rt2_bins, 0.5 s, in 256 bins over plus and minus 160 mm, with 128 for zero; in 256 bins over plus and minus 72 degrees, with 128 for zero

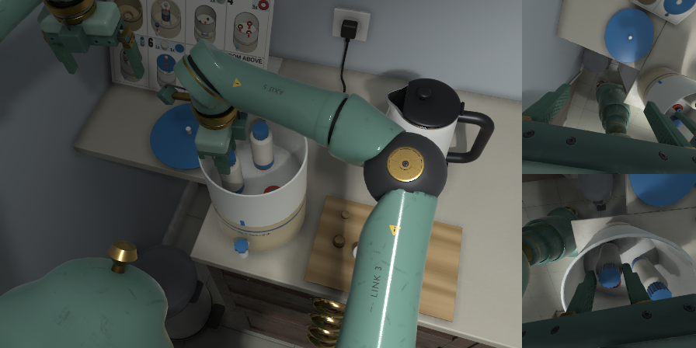R 474 -23 242, -1 0 -100, 100 -3 -1, 39. L 560 190 353, 0 0 -100, 0 -100 0, 110. Camera 60 -184 919, 49 12 -86, 14 -99 -6

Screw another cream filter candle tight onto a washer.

0 128 128 128 129 128 231 164 128 128 128 128 128 128 0
